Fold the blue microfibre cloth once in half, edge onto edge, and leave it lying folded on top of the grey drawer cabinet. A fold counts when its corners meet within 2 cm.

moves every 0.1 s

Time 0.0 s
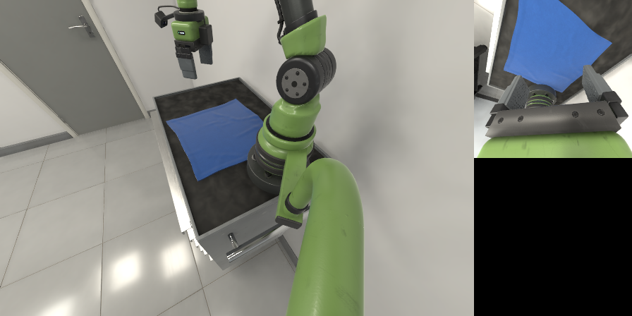C551 R470550372500600500532500595094

R500500500500500500476
R501507502500503500500
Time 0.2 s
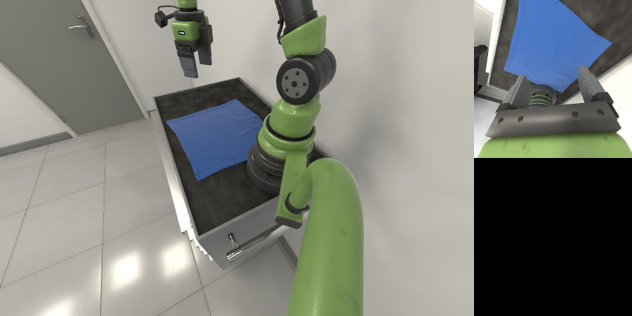C551 R470550372500600500532500595071

R502518505500508500500
R503536510500515500500
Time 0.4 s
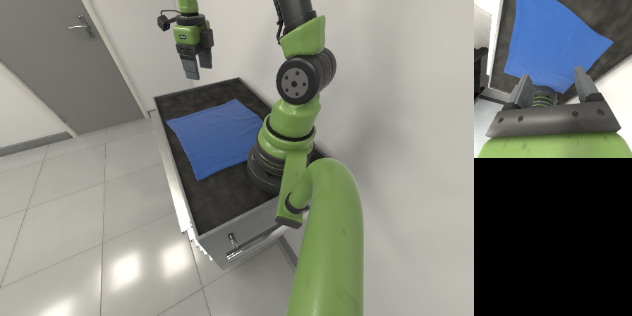C551 R471553373500600500536500593070

R504553514500521500500
R505565515500526500500
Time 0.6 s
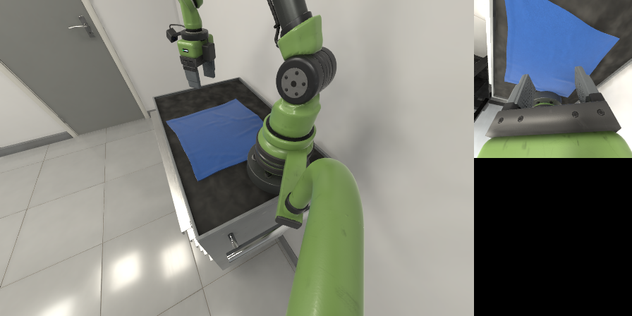C551 R471563376500600500547500588070

R505571514500528500500
R505570512500528500500
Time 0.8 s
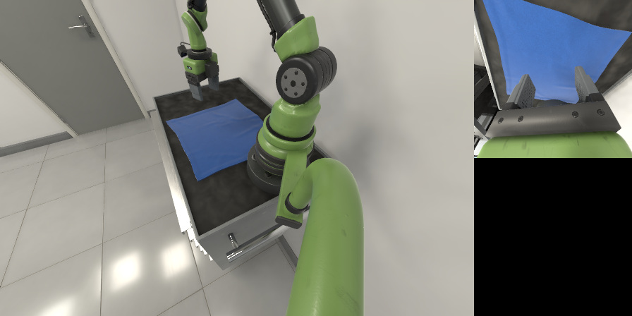C551 R472574378500600500561500579070

R504566510500527500500
R503558508501524501500
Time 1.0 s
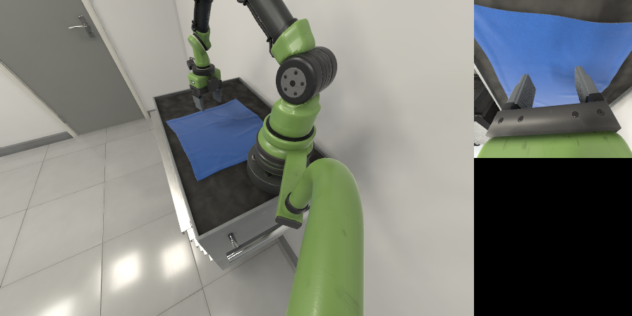C551 R473585379501600499572500569070

R502549505501520501500
R501539503501515500500
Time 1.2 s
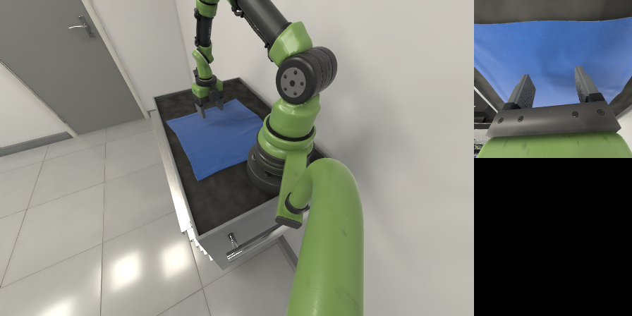C551 R473593380500600500579500561070

R501529502500511500500
R500520501500508500500
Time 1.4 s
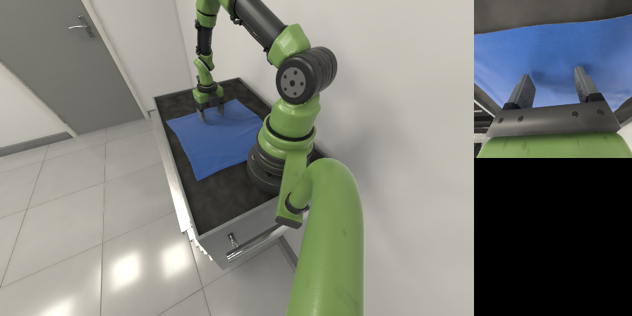C551 R473598381500600500583500556070

R500513500
R500508500500503500500
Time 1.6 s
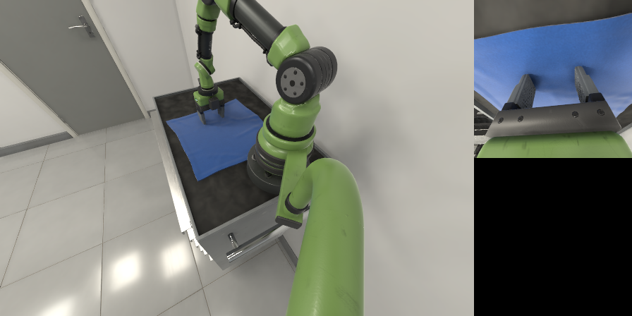C551 R473600381500600500585500553070

hold
R500502500500501500500
hold
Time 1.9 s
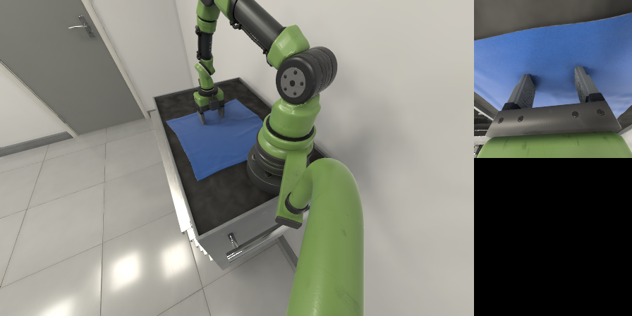C551 R473600381500600500585500553070

hold
R500502501
R501501506500501500500
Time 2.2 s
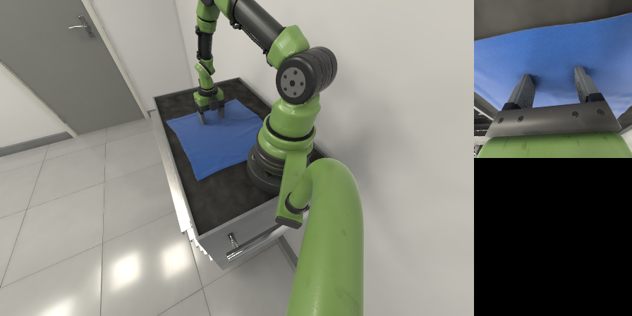C551 R473600381500600500585500552070

R501501513500502500500
R502502525500504500500
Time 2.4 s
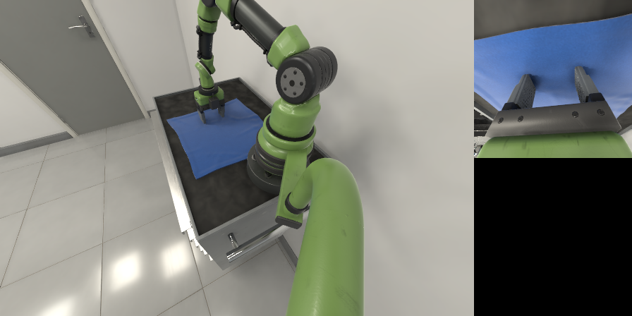C551 R473600383500600500586500551070

R502502533500506500500
R502501536500506500500
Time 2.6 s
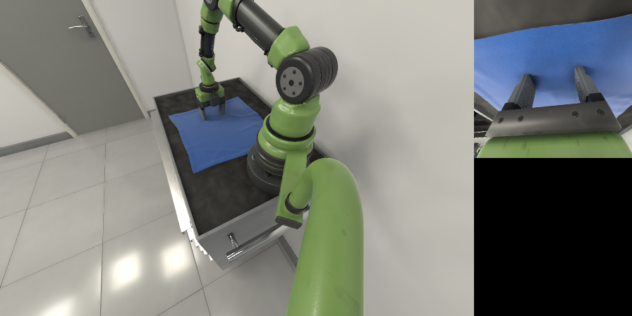C551 R473600389500600500588500548070

R502501533500506500500
R502501525
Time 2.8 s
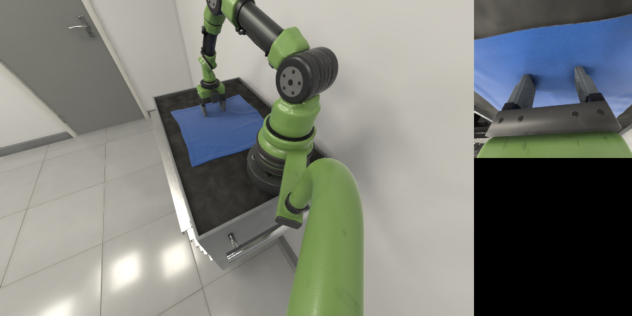C551 R474600394500600499589500545070

R501502517501503500500
hold
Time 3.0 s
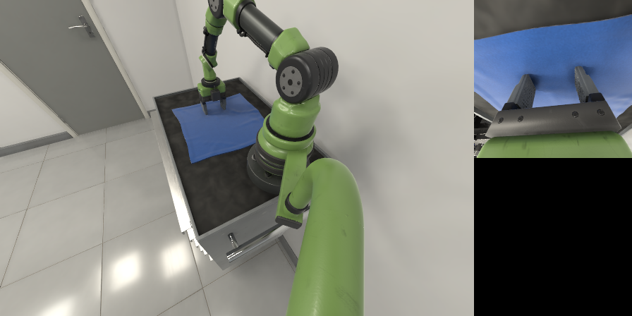C551 R474600396500600500590500544070

hold
R501501502500500500500
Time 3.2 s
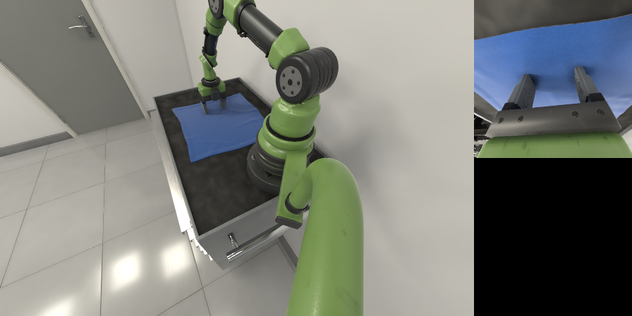C551 R474600397500600500590500543070

hold
hold
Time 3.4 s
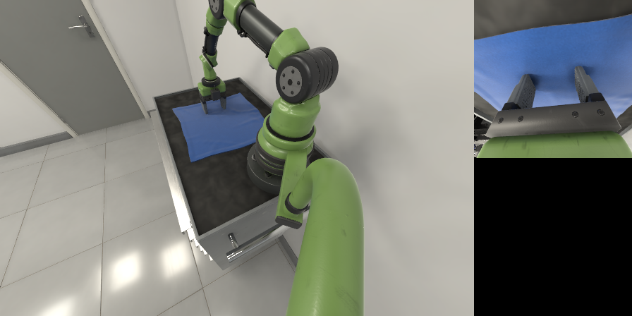C551 R474600397500600500590500544070

hold
R503494503500500500490
R508486508500500500490
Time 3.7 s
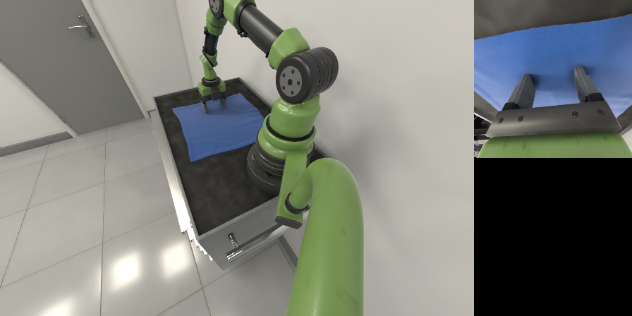C551 R474600397500600500590500544060

R518478518500500500490
R527474528500501500470
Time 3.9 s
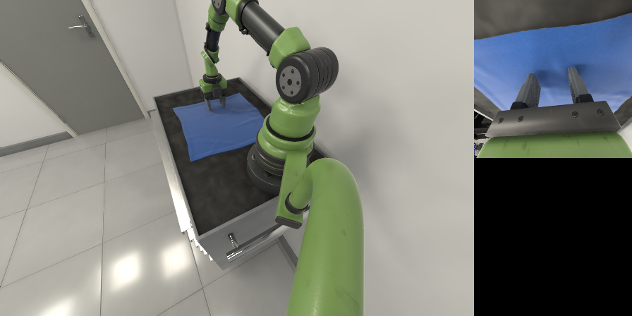C551 R476597399500600500590500543050

R534475535
R537480539
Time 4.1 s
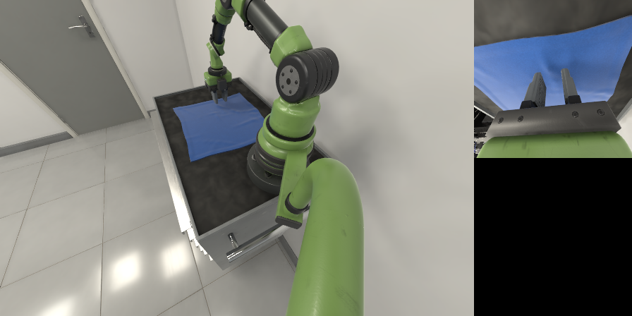C551 R481592405499600500590501543030

R539486541500501500500
R540491541
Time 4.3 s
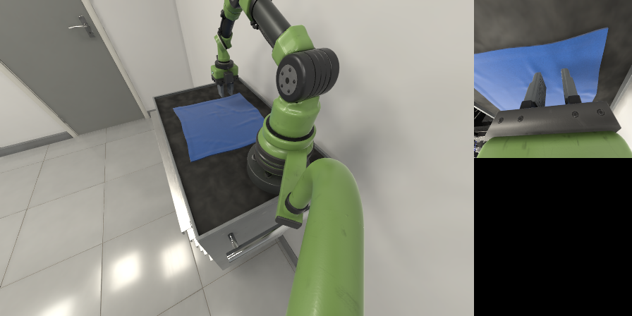C551 R488589411499600500590501543030

R538496538
R533500534501501500500
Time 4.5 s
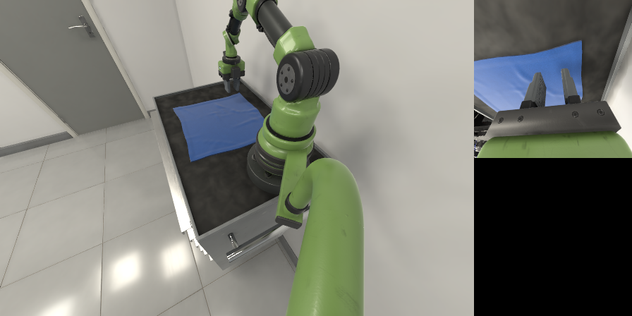C551 R494588418499600500591501542030

R526504527503501500500
R519506520504501501500
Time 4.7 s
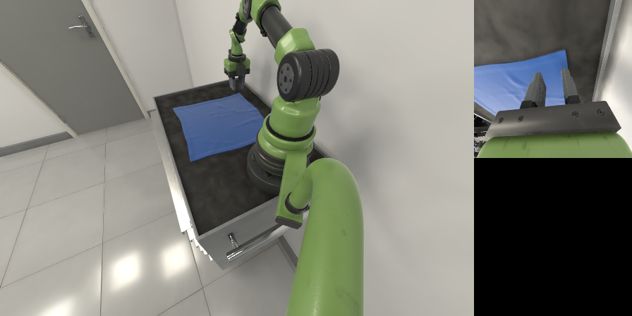C551 R499589423499600500591501542030

R513506513
R508505508
